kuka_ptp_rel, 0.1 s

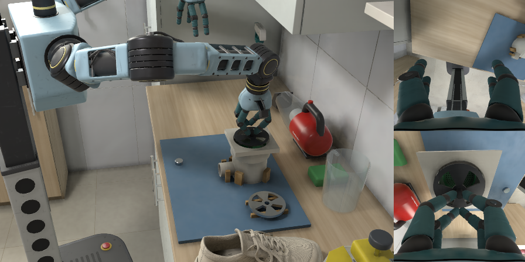R joints -44 119 31 87 -57 70 25, 500 -390 166, 5 20 -98, -96 27 0, 6, tips 19 -11 130, 19 12 131, -19 5 130, -19 -6 130. L joints 109 1 -77 58 -80 111 -29, 493 -22 346, 0 0 -100, 0 -100 0, 112, tips 19 66 131, 19 -66 131, -19 -66 131, -19 66 131. Torso joints 754. Camera -80 -1257 790, 37 77 -53, 90 -43 0

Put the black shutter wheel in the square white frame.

R: PTP_REL {A1 -0.58, A2 0.04, A3 -0.10, A4 -0.04, A5 -0.02, A6 -0.63, A7 -0.16}
R: GRIP(0.0)
